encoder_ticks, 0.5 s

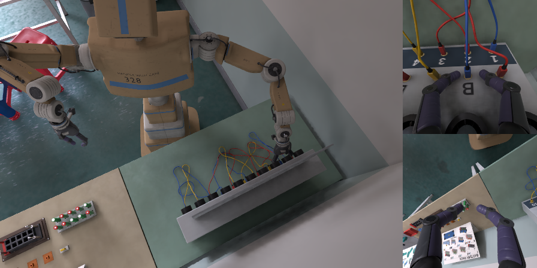R joints -28 141 49 123 -67 28 90, 361 -303 1167, 20 -4 -98, 26 97 1, 25, tips 0 -21 146, 0 21 147. L joints 85 67 -110 67 -39 -4 22, 486 618 923, 46 16 -87, -33 94 0, 36, tips 0 26 146, 0 -26 146. Torso joints 575. Base. Camera 731 167 2144, -34 4 -94, 11 99 1
1729,3657,2607,3444,1283,2363,3074,25,0,-21,146,0,21,147,3019,2811,797,2809,1606,2007,2300,36,0,26,146,0,-26,146,575,0,0,2048

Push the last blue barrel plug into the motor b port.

1730,3657,2607,3445,1283,2363,3074,24,0,-20,146,0,21,147,3055,2865,808,2899,1565,1967,2307,34,0,26,146,0,-25,146,575,0,0,2048
